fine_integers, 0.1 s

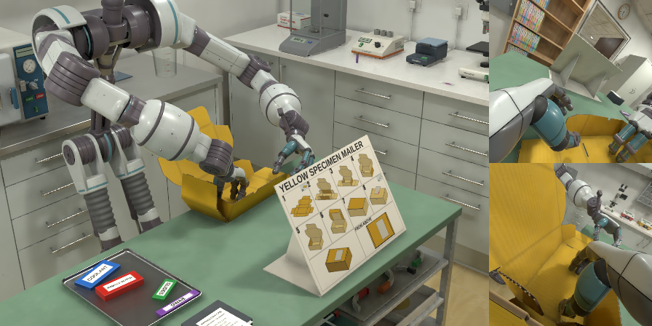R 620 -36 904, -16 -1 -99, -16 99 2, 72, tips 22 12 153, 30 104 155, 7 105 153. L 667 191 938, 8 -90 -43, -100 -6 -5, 51, tips 21 -23 153, 30 -95 155, 6 -94 154. Base. Camera 1962 -1329 1905, -63 65 -42, 72 69 -2
61982,-3646,90398,2488,-29680,-114,7198,2170,1219,15325,2990,10420,15468,671,10493,15343,66669,19068,93835,15717,-15231,10491,5146,2090,-2268,15296,2990,-9533,15453,584,-9376,15442,0,0,0

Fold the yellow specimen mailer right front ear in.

61983,-3819,89611,2415,-29595,-30,7273,2128,1211,15335,2988,10469,15468,581,10482,15454,66765,21361,94872,15001,-16594,10351,6055,2094,-1827,15297,2989,-9906,15453,585,-9764,15441,10,7,-2
